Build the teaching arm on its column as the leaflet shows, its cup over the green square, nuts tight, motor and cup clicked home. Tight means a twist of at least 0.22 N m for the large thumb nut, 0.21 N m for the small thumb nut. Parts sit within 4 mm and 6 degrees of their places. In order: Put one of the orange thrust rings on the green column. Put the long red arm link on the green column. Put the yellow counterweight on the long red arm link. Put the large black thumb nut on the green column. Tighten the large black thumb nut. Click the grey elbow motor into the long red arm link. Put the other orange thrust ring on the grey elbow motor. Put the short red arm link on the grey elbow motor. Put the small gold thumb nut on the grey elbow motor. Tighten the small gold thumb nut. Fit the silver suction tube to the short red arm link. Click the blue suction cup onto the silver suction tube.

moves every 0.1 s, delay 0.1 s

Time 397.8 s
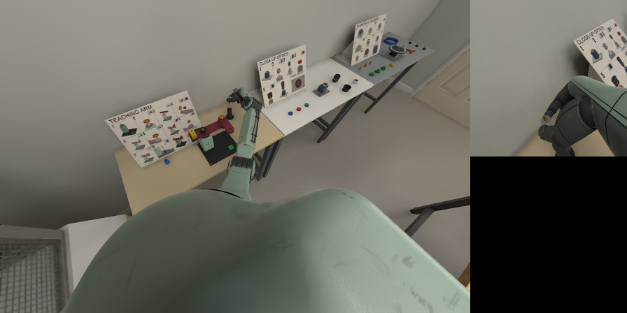C560 R493663446428558538547501588005t520541648i521576650m508554576r487552567e506636313 E466560

R508481459500496500500
R508481457500496501500
R508481457500495501500
R509481456500495500500
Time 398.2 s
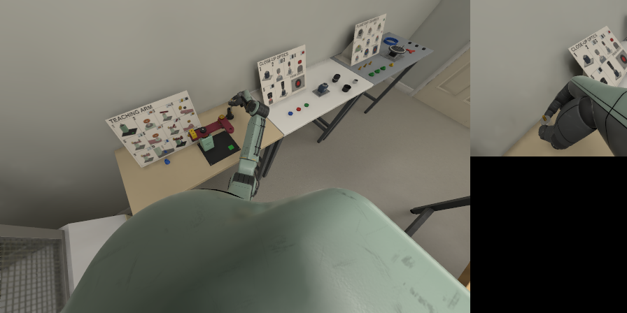C560 R496654428426558535543500590005t520541648i521576650m508554576r487552567e507646301 E466560

R509480456500495501500
R508480456500495501500
R508480456500495501500
R508480456500495501500
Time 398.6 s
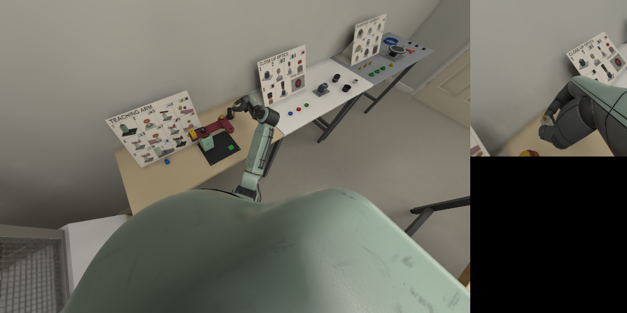C560 R500645408425558532538500592005t520541648i521576650m508554576r487552567e508652289 E466560

R509480456499495500500
R509481457499495500500
R508482459500495501500
R506492468
